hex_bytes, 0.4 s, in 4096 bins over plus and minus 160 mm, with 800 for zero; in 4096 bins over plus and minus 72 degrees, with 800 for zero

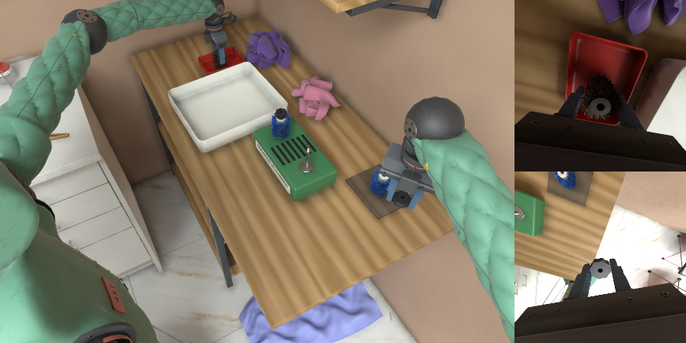R 265 663 451, 0 100 0, 86 0 -50, 34. L -189 922 1324, 0 100 0, 45 0 -89, 57. Camera 974, -3 78 62, 100 4 0

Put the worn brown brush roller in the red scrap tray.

800800800800800800C757FE80882F800800800877
